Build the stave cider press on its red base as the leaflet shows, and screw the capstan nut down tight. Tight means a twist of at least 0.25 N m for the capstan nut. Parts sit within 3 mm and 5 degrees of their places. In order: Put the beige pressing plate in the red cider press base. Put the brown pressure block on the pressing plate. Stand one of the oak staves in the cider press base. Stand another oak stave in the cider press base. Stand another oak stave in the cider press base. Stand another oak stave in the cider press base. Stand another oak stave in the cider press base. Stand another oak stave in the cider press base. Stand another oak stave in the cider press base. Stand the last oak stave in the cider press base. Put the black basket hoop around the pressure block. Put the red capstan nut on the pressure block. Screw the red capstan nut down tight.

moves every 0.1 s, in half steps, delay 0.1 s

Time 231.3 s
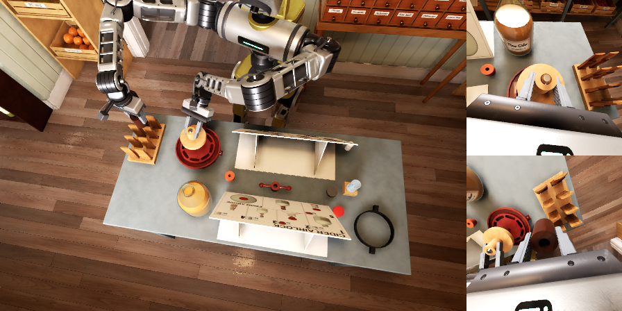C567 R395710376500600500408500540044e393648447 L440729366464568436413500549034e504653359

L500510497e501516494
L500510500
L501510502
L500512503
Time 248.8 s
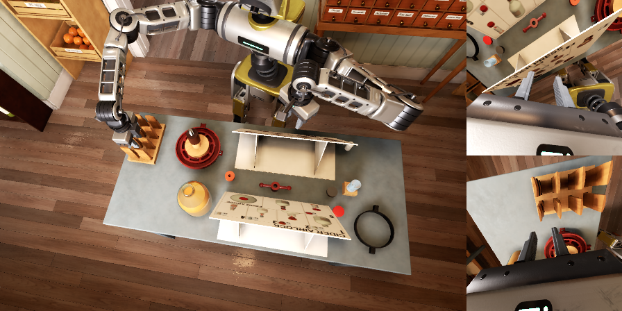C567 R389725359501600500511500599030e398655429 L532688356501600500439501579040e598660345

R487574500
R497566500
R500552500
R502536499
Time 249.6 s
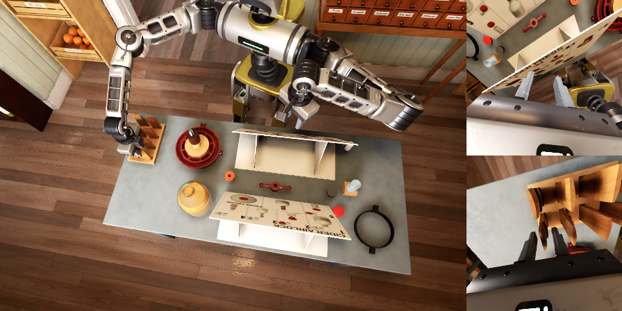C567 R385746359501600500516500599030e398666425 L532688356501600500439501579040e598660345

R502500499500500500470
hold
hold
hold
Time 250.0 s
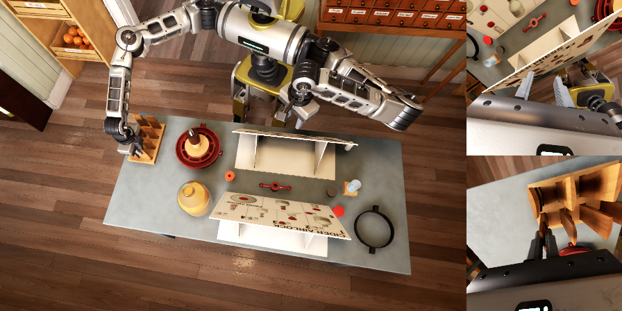C567 R385746359501600500516500599008e398666425 L532688356501600500439501579040e598660345

hold
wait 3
R500486500
R500468500
R500446500
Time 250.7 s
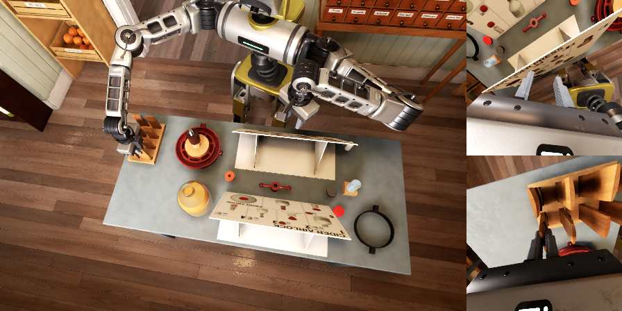C567 R385744359501600500516500599008e398666425 L532688356501600500439501579040e598660345

R502434499501502502500e502464506
R512434496501506502500e507460502
R525444493500514500500e508462501
R528464493500524500500e507474497
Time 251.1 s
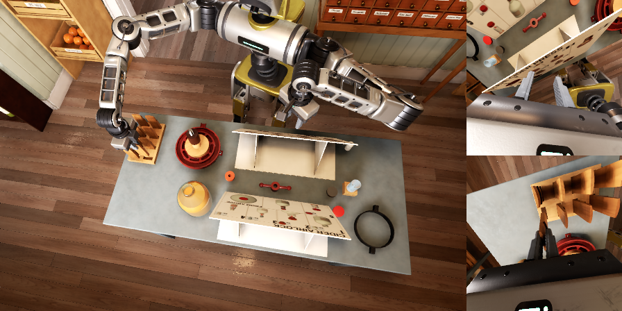C567 R387731358500600500519500598008e398658427 L532688356501600500439501579040e598660345

R526480491502532499500
R528492490502536499500
R532496489500538500500
R535500489498536501500e503500495
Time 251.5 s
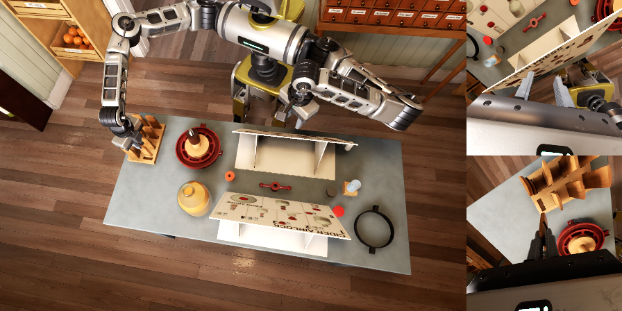C567 R393727356501600501543499590008e400654425 L532688356501600500439501579040e598660345

R537500488500536500500e504506492
R538500490500536500500
R538498490500536500500
R536498491500538500500
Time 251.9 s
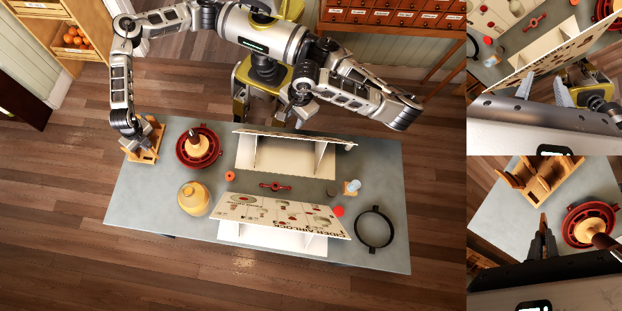C567 R401727354500600500566500575008e401654423 L532688356501600500439501579040e598660345

R535500489500538500500
R537502488499536498500
R540502488499536498500
R538500490500536500500
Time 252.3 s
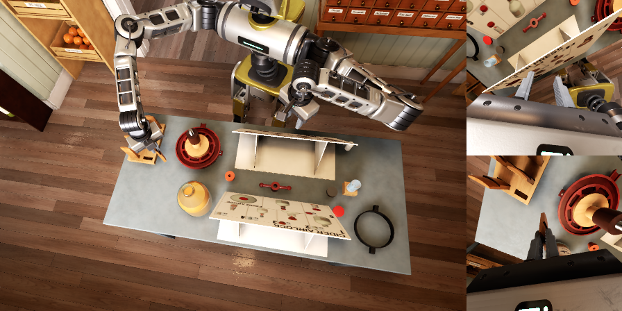C567 R409727351501600500584499554008e403652421 L532688356501600500439501579040e598660345

R535498489500536500500
R535500489500536500500
R535500492500538500500
R535498492500538500500
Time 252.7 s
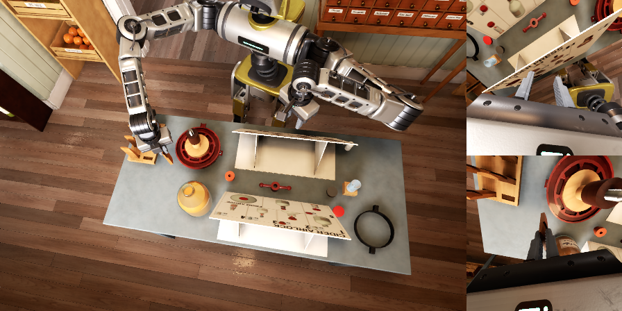C567 R417727349500600500596500529008e407651417 L532688356501600500439501579040e598660345

R535498492500536500500
R536500494500536500500
R533502496500536500500
R532502498500536500500
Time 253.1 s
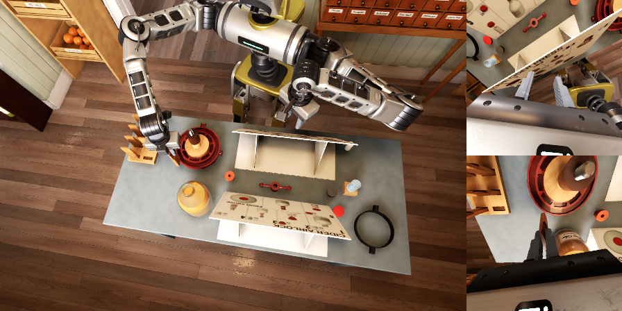C567 R425727347500600500600500501008e410649415 L532688356501600500439501579040e598660345

R531500500500536500500e507500492
R535500502500536500500
R539502504500538500500
R539502507500538500500
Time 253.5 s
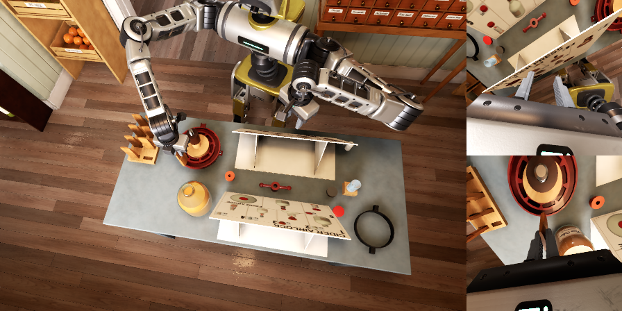C567 R432727347500600500596500473008e412648413 L532688356501600500439501579040e598660345

R539502510500536500500
R536502512500536500500
R534502516502536499500
R534502516500536497500
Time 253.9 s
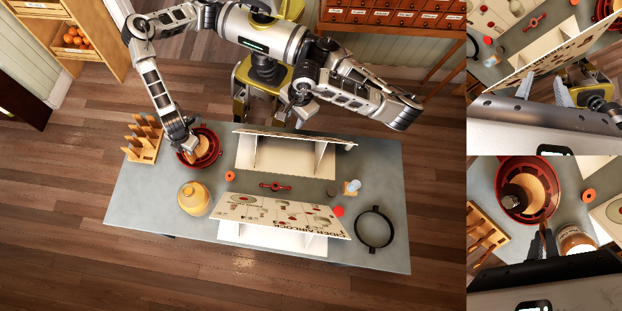C567 R441728350500600500585500447008e415645411 L532688356501600500439501579040e598660345

R534502519500536500500
R532502518500536500500
R528504516500534500500
R523508515500526500500
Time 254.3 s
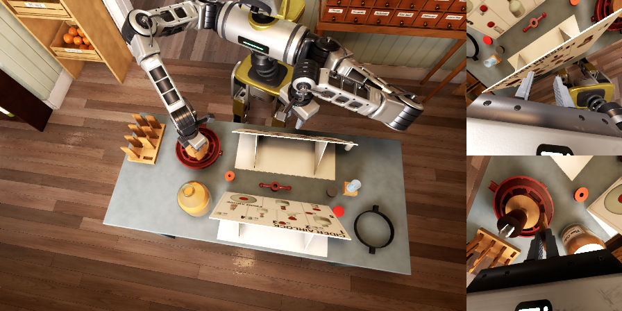C567 R448728353500600499568499426008e418641411 L532688356501600500439501579040e598660345

R516510513500518500500
R506514508500510500500e494510499
R498518507e487518500
hold
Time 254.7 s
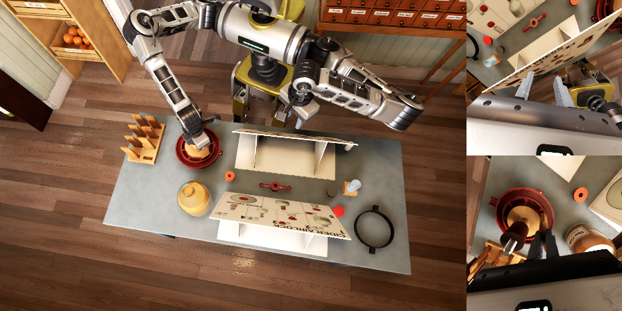C567 R451731356500600499558500419008e419641411 L532688356501600500439501579040e598660345

hold
R500500500
hold
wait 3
R500502500
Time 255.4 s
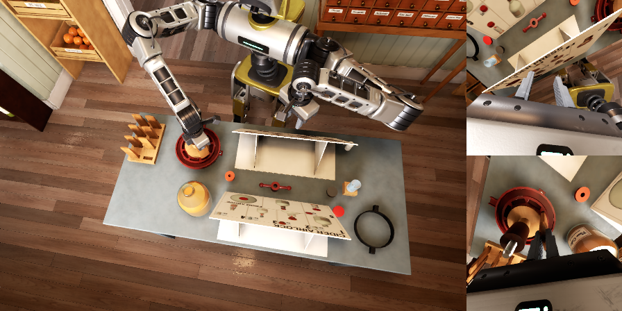C567 R450732356500600500558500419008e418642411 L532688356501600500439501579040e598660345

R498506501
R498508501
R498508501
R497510500
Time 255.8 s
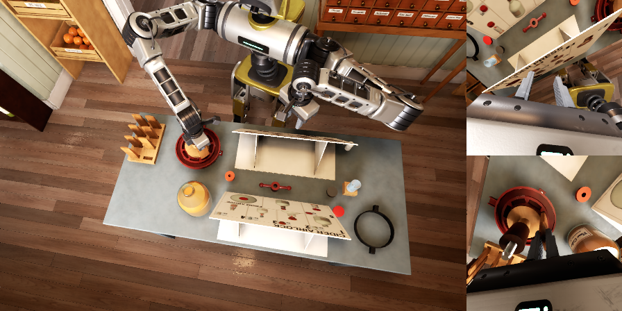C567 R450733356500600500558500419008e417643411 L532688356501600500439501579040e598660345

R497510500
R500508500
R500506500
R500508500
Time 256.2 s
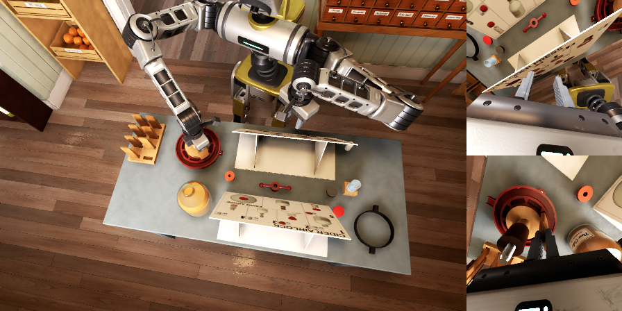C567 R450735356500600500558500419008e417644410 L532688356501600500439501579040e598660345

R500508500
R500508500
R499508498
R499508498
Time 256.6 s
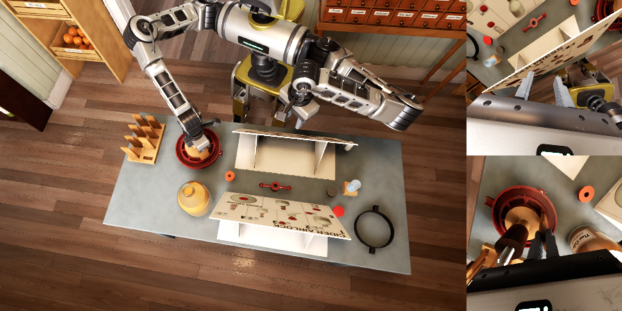C567 R450737356500600500558500419008e417645410 L532688356501600500439501579040e598660345

R500506500e496512498
R500508500e492516499
R498508501e492516499
R500508500e494512499
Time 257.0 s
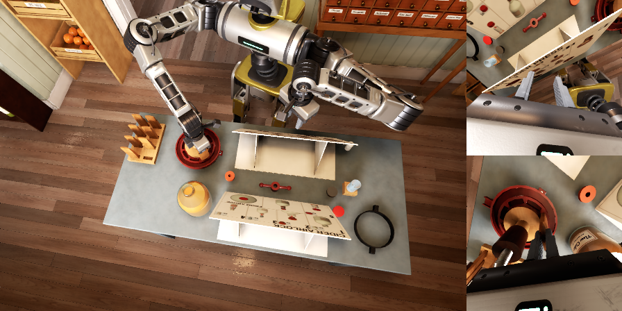C567 R450739356500600500558500419008e416647409 L532688356501600500439501579040e598660345

R500508500
R499508498
R499508498
R500508500
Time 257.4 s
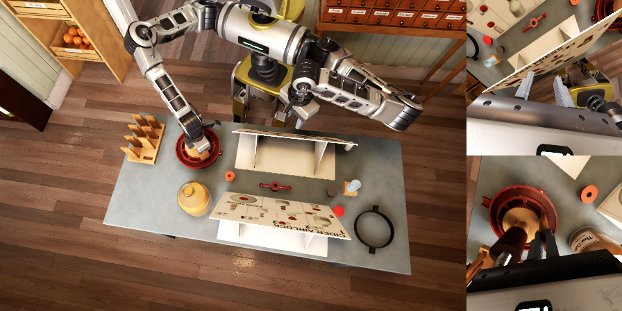C567 R450741356500600500558500419008e416649409 L532688356501600500439501579040e598660345

R500508500
R500500500
hold
hold
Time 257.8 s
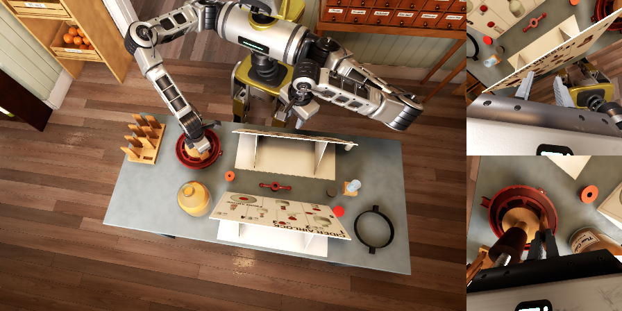C567 R450741356500600500558500419008e416649409 L532688356501600500439501579040e598660345

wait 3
R497502500
R499504498
hold
R499506498
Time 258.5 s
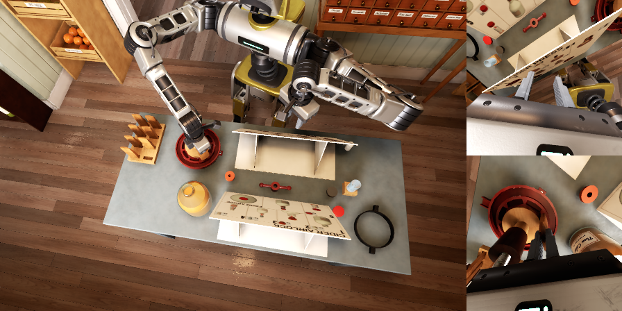C567 R450741356500600500558500419008e416650409 L532688356501600500439501579040e598660345

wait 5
R499504498
R499500498
R499498498
R499496498
hold
hold
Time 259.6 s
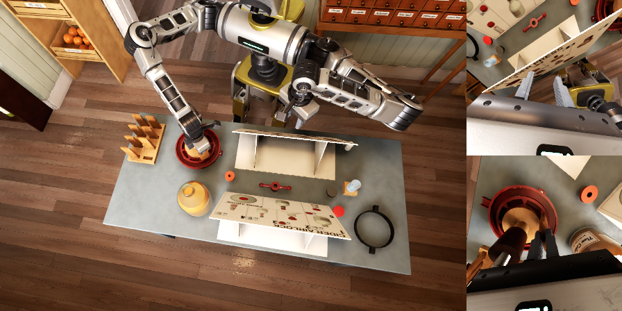C567 R450741356500600500558500419008e416650409 L532688356501600500439501579040e598660345

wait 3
R500502500
R500504500
hold
hold
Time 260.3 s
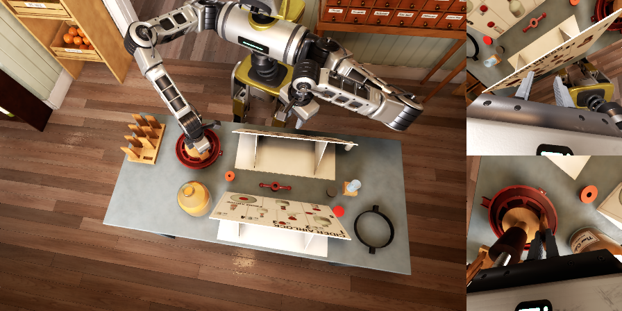C567 R450741356500600500558500419008e416650409 L532688356501600500439501579040e598660345

hold
R500502500501500502516
hold
R500500500500500500500
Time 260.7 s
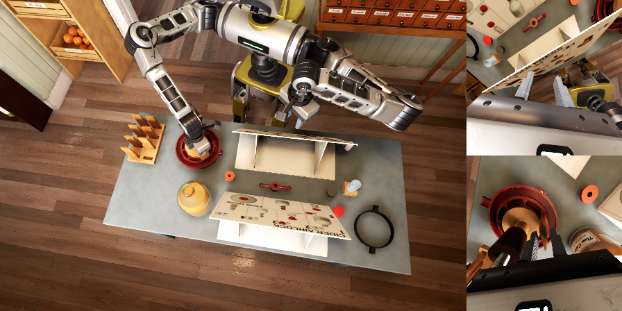C567 R450741356500600500558500419024e416650409 L532688356501600500439501579040e598660345

hold
hold
hold
R502486499
R500470497
